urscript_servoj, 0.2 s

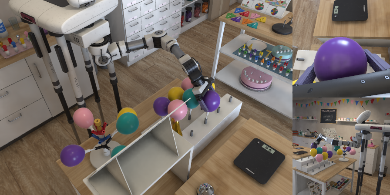R joints -58 95 84 92 108 69 135, 903 126 1062, 58 6 -81, 12 -99 1, 110. Torso joints 686. Base. Camera 1250 -767 2004, -47 54 -70, 78 63 -5
servoj([-1.0162, 1.6663, 1.4675, 1.6064, 1.8872, 1.1985, 2.3619])
rq_move(0)
set_torso([0.686])
set_base([0.000, 0.000, 0.0000])

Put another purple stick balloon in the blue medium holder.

servoj([-1.0152, 1.6650, 1.4635, 1.6024, 1.8788, 1.1999, 2.3646])
rq_move(14)
